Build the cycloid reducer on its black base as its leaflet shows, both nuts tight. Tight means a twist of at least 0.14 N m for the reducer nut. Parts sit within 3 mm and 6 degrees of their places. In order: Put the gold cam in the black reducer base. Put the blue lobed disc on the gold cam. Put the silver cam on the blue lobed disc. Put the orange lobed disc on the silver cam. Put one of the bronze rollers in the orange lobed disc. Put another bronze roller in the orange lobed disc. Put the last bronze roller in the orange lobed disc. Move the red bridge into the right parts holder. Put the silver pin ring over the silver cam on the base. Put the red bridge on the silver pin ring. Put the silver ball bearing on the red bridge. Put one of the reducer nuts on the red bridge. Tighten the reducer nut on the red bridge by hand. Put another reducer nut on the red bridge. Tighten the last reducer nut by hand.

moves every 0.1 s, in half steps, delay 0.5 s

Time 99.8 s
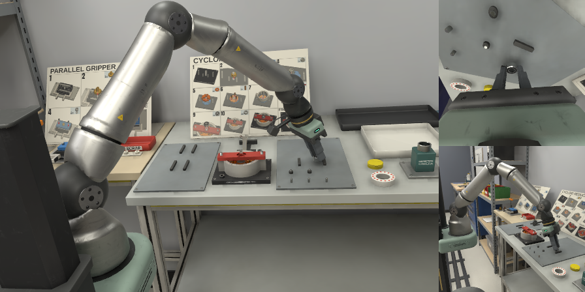C523 R558626508535593515462499593024e471523464

R394492493500482500500
R394498493500482500500
R394500493499480503500
R396500492499480503500
R400500491500482500500
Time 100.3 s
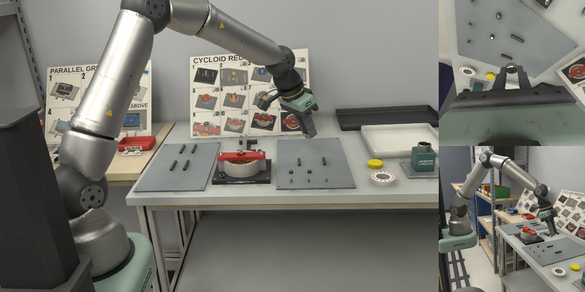C523 R550608507534593517457500590024e460513456

R407502494500484500500
R431514496499488503500
R458524498499492503500
R483522499
R494516499
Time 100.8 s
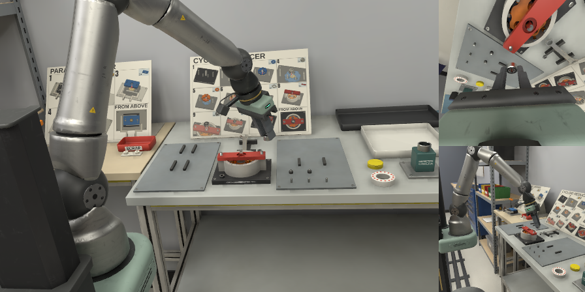C523 R520607505530593523441500581024e444502444

hold
hold
R500500500
hold
hold
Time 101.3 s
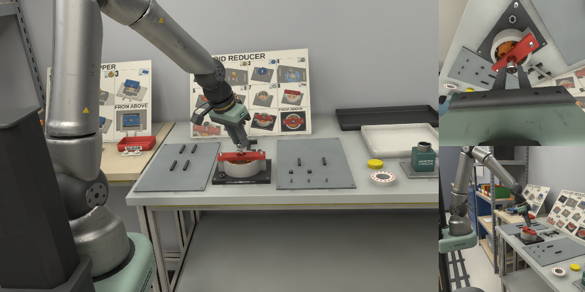C523 R504611504527593525433499574024e438499439

R500508500
R500516500
R500520500
R500518500
R500514500
R500512500
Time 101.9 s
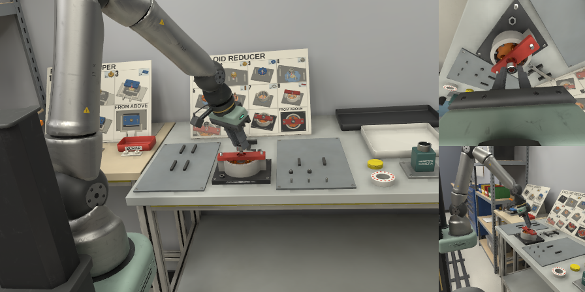C523 R504612504527593525433499574024e438500440

hold
hold
R500502500500500500512
hold
hold
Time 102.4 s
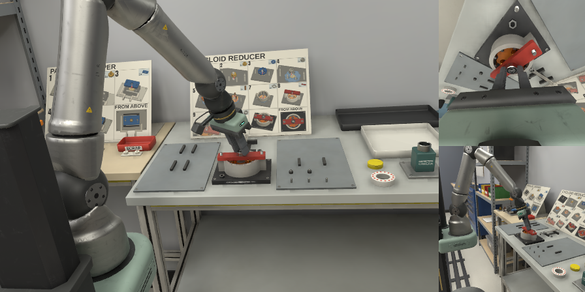C523 R504617504527593525433499574024e440501442

hold
hold
hold
R500484500
R500466504
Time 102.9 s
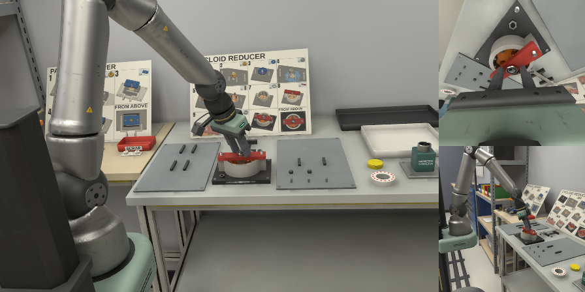C523 R504617504527593525433499574036e440501443

R507454519496504505500
R517452539492508510497
R527474563488512515500
R532496579487516520500
R535508587485518521500
R536508584485518521500
R533520580485518521500
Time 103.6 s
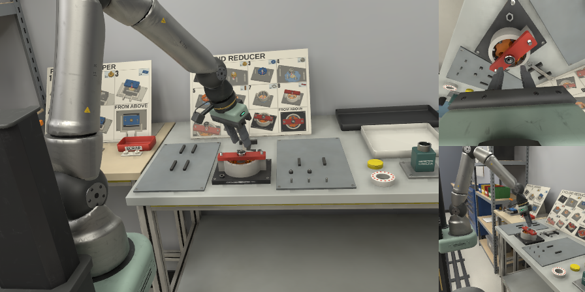C523 R505609507525594523435499576036e439500441

R531534573487516520497
R521548553491510512500
R513556532497506507500
R505546516499504503500
R501532506
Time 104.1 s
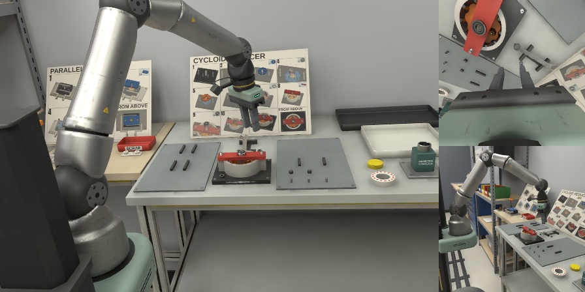C523 R514609528509599506448499585033e450512462

R499516503
hold
hold
hold
R499518498
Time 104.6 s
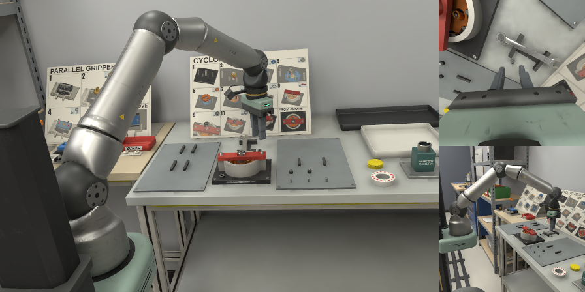C523 R519621539500600499455500589030e461528478

R499536498
R499540498
R500534500
R500526500
R500516500
R502506499
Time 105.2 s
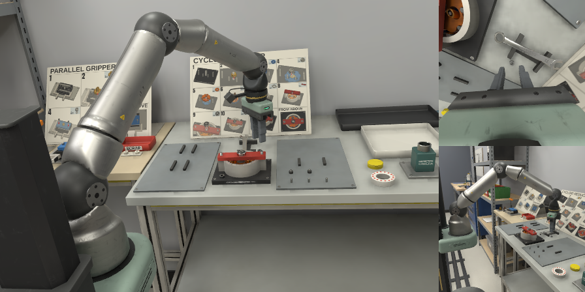C523 R519623539500600500455500589030e462529479

R502502499
hold
hold
R500500500500498500470
hold
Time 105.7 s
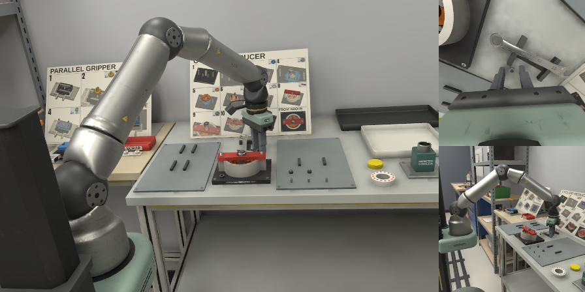C523 R518633539500600500455500589030e463532481

hold
hold
hold
hold
hold
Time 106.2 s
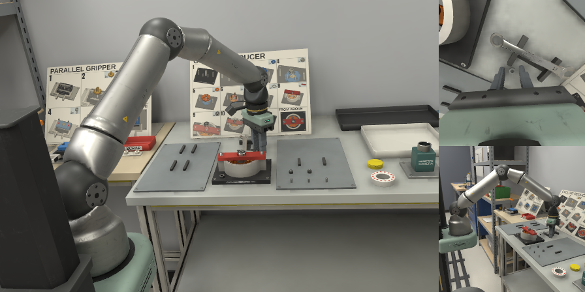C523 R518633539500600500454500589030e463532481

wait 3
R500484500
R500466500
R500446500
R499432498500498500500
R498424489500480500500
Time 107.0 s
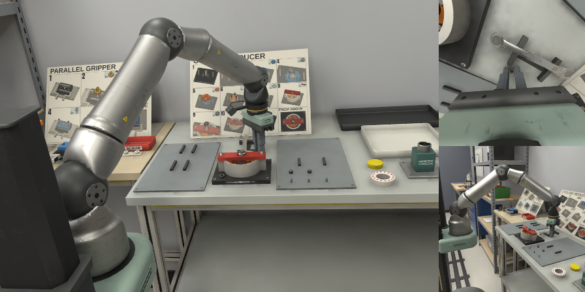C523 R518633539500600500454500589012e463532481

R499428479500458500500
R501448471500444500500
R500470469498438501500
R500486469498434501500
R500492469500434500500
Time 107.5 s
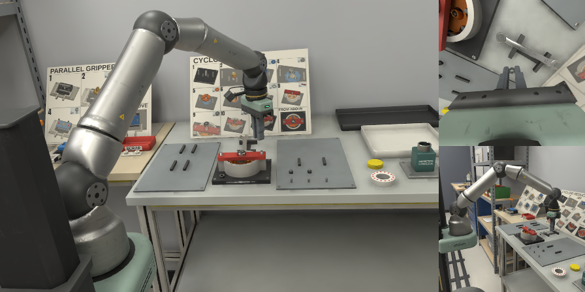C523 R518620538500600500452500587012e461528478

R499496468500434500500
R499498468500434500500
R499500468500434500500
R501500467500434500500
R501502467500434500500
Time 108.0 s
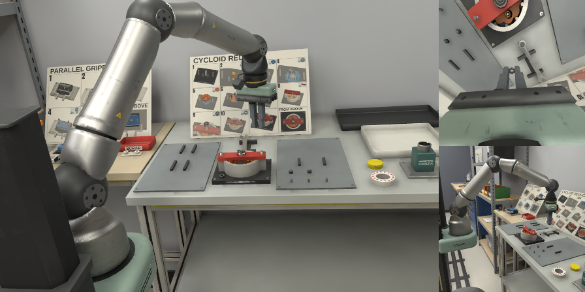C523 R518609530500600500412500547012e461520468

R501500467500434500500
R499500468500434500500
R500500469500434500500
R500500469498434501500
R499500468500434500500
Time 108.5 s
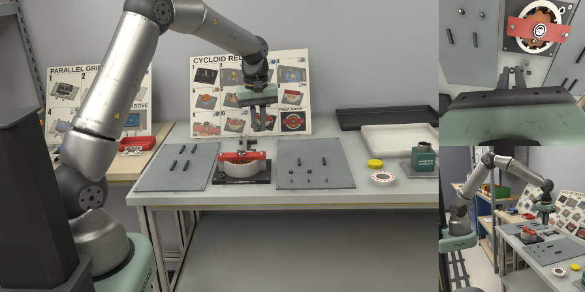C523 R518609521500600500401500485012e462515460

R499500468500434500500
R501500467500434500500
R501502467500434500500
R499504468500436500500
R500514474500446500500
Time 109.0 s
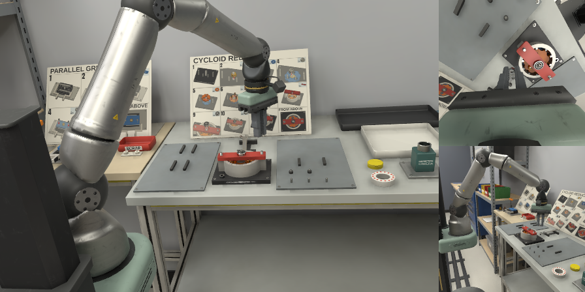C523 R518609513500600500425500434012e464512452

R500526481500458500500
R500524488500476500500
R500516496
R500508500
hold
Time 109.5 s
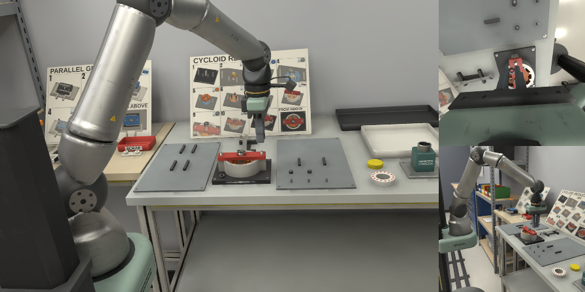C523 R518610503500600500484500401012e464509444

hold
R498504501500498500500
R498508501
R498508501
R500508500
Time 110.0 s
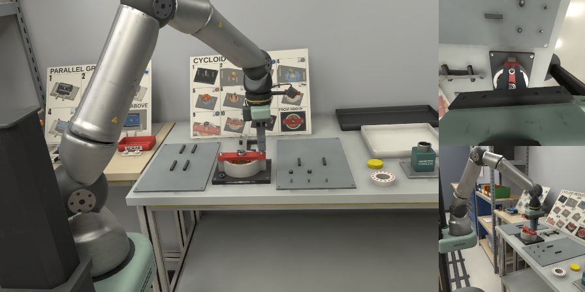C523 R518614501500600500499500400012e466510443

R500506500
R500506500
hold
hold
R500502500500546500500
R500502500500592500500
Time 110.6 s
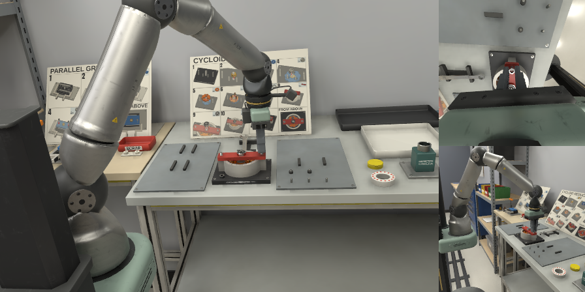C523 R517616502500600500500500400012e466511443

R500502500500608500500
R498502501500610500500
R498502501500610500500
R500502500500610500500
R500502500500608500500
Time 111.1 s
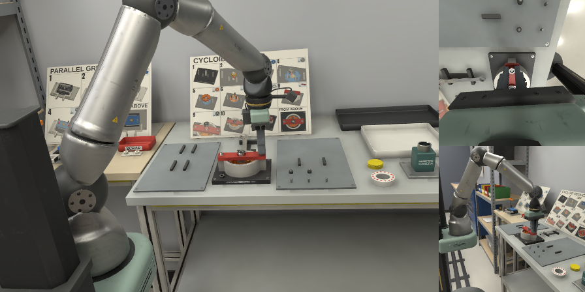C523 R518617502500600500486500401012e466511444

R500502500500608500500
R500502500500610500500
R500502500500608500500
R500502500500608500500
R500502500501608502500
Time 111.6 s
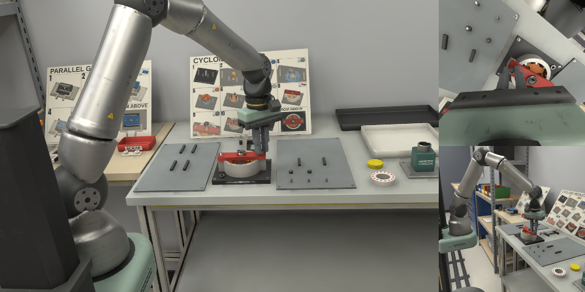C523 R518617502500600500407500462012e461510449

R500502500501608502500e490504514
R500502500500608500500
R500502500500608500500
R500502500500610500500
R500502500500610500500
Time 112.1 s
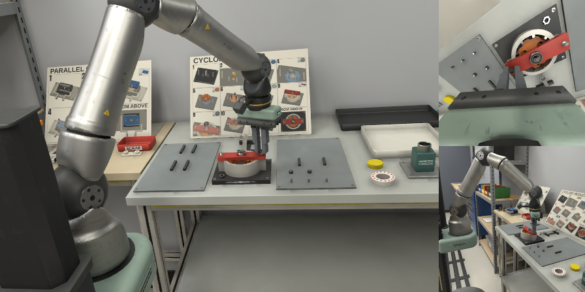C523 R518617502500600500421500561012e457510455

R500502500500608500500
R500502500500608500500
R500502500500608500500
R500502500500608500500
R500502500500608500500
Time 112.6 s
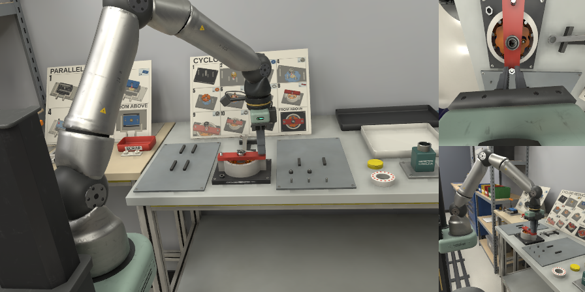C523 R518617502500600500513500599012e452511460

R500502500500610500500
R500502500500602500500
R500502500499564498500
R500502500499524498500
hold
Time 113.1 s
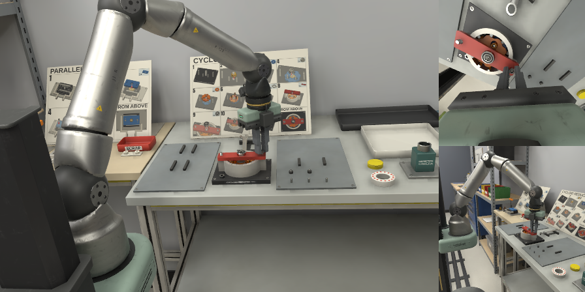C523 R518617502500600500592500538012e448513466

R500502500500500500510
R500502500500500500508
hold
hold
R500500500500492500500
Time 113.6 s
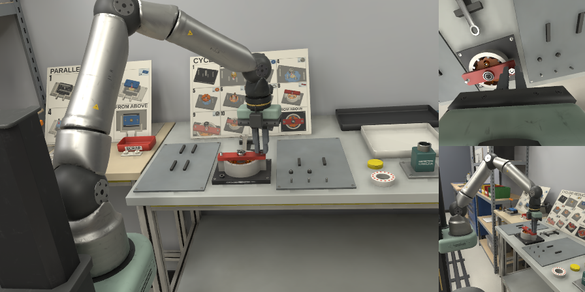C523 R518617502500600500595500469012e444515471

R500500500500452500500
R500498500500412500500
R500498500500394500500
R500498500500392500500
R500500500500392500500
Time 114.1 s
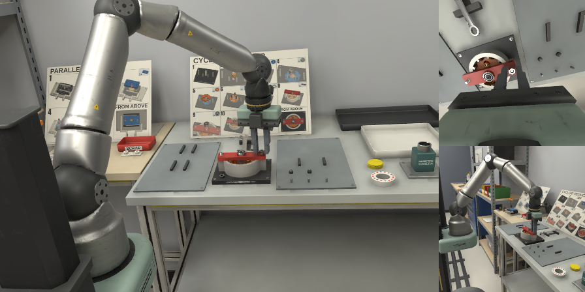C523 R518617502500600500595500467020e444516471

R500500500500392500500
R500500500500392500500
R500500500500392500500
R500500500500392500500
R500500500498392501500
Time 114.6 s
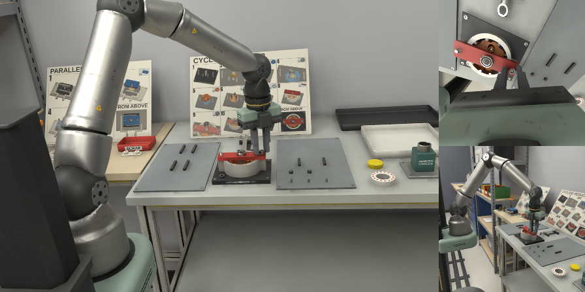C523 R517617502500600500590500543020e448513466

R500500500498392501500
R500500500500390500500
R502500499500392500500
R500500500500392500500
R500500500500392500500
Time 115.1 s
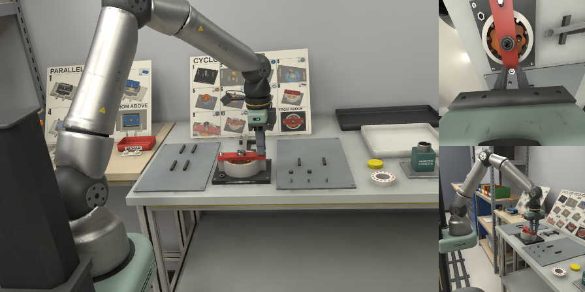C523 R517617502500600500508500600020e453511459

R499500498500392500500
R500500500500392500500
R500500500500392500500
R500500500500392500500
R500500500500392500500
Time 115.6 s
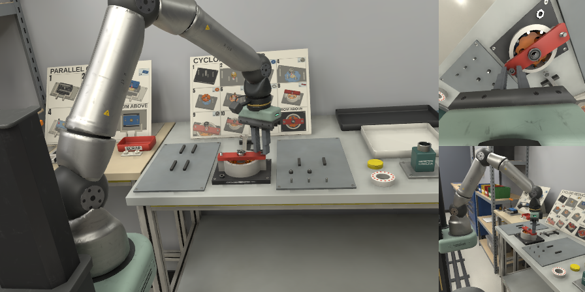C523 R518617502500600500417500556020e457510454

R500500500500392500500
R500500500500392500500
R500500500500392500500
R500500500500396500500
R500500500500414500500
